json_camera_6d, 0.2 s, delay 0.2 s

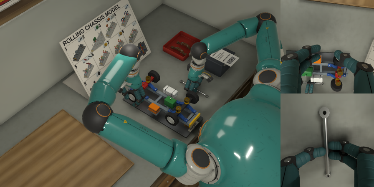R 245 -18 1786, 1 67 74, -64 57 -51, 4, tips 0 -12 129, 12 9 130, -12 9 130. L -33 22 1523, 1 67 74, -78 -45 42, 30, tips 0 24 145, 12 -22 146, -12 -23 147. Base. Camera 1315, -1 -67 -74
{"right": {"position": [0.245, -0.018, 1.786], "rotation": [0.768, 0.469, -0.436, -0.641, 0.574, -0.510], "gripper": 0.004, "thumb": [0.000, -0.012, 0.129], "index": [0.012, 0.009, 0.130], "middle": [-0.012, 0.009, 0.130]}, "left": {"position": [-0.033, 0.022, 1.523], "rotation": [-0.622, 0.584, -0.522, -0.783, -0.455, 0.424], "gripper": 0.030, "thumb": [0.000, 0.024, 0.145], "index": [0.012, -0.022, 0.146], "middle": [-0.012, -0.023, 0.147]}, "base": [0.000, 0.000, 0.000]}

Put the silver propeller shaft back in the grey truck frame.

{"right": {"position": [0.244, -0.021, 1.782], "rotation": [0.768, 0.469, -0.436, -0.641, 0.574, -0.510], "gripper": 0.000, "thumb": [0.000, -0.009, 0.127], "index": [0.012, 0.008, 0.130], "middle": [-0.012, 0.006, 0.130]}, "left": {"position": [-0.033, 0.022, 1.523], "rotation": [-0.622, 0.584, -0.522, -0.783, -0.455, 0.424], "gripper": 0.029, "thumb": [0.000, 0.024, 0.145], "index": [0.012, -0.023, 0.147], "middle": [-0.012, -0.023, 0.147]}, "base": [0.000, 0.000, 0.001]}
